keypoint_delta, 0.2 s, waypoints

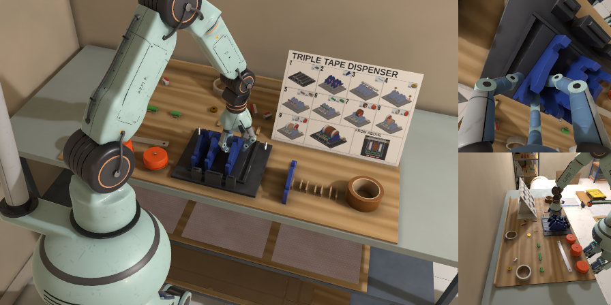R 48 951 1026, 0 100 0, -97 0 23, 33, tips 0 -29 146, 18 13 145, -19 13 145. Base. Camera 1035, 2 69 72, 100 -3 0

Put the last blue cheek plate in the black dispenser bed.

R500498500506500499494500501t500500500i505501502m495501502 B500500500
